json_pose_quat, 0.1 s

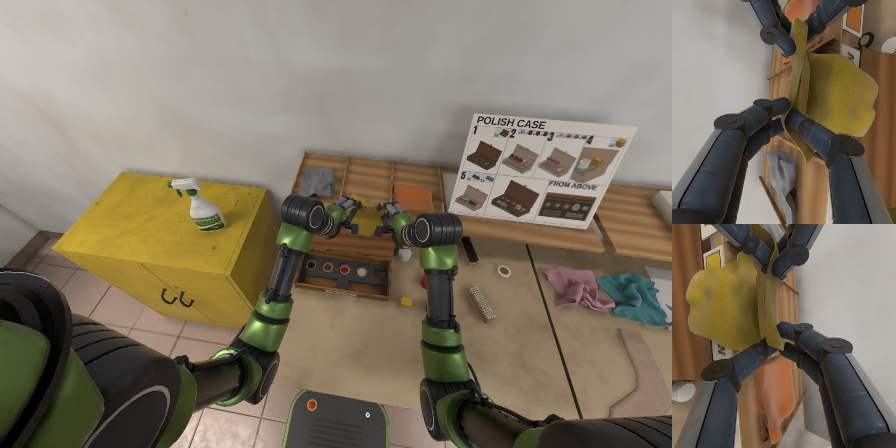R 616 -54 1213, 83 44 -34, 38 0 93, 0, tips 0 -10 146, 12 1 147, -12 1 147. L 615 29 1213, 81 -48 -34, -38 0 -92, 0, tips 0 9 146, 12 -2 147, -12 -3 148. Base. Camera 107 11 1811, 59 9 -80, 14 -99 0
{"right": {"position": [0.616, -0.054, 1.213], "rotation": [0.251, 0.483, 0.660, 0.517], "gripper": 0.000, "thumb": [0.000, -0.010, 0.146], "index": [0.012, 0.001, 0.147], "middle": [-0.012, 0.001, 0.147]}, "left": {"position": [0.615, 0.029, 1.213], "rotation": [0.235, -0.473, 0.668, -0.524], "gripper": 0.000, "thumb": [0.000, 0.009, 0.146], "index": [0.012, -0.002, 0.147], "middle": [-0.012, -0.003, 0.148]}, "base": [0.000, 0.000, 0.000]}

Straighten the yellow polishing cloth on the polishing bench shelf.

{"right": {"position": [0.606, -0.055, 1.227], "thumb": [0.000, 0.001, 0.141], "index": [0.012, -0.008, 0.142], "middle": [-0.012, -0.007, 0.142]}, "left": {"position": [0.607, 0.029, 1.227], "rotation": [0.237, -0.476, 0.666, -0.523], "thumb": [0.000, -0.004, 0.140], "index": [0.012, 0.007, 0.143], "middle": [-0.012, 0.008, 0.143]}}
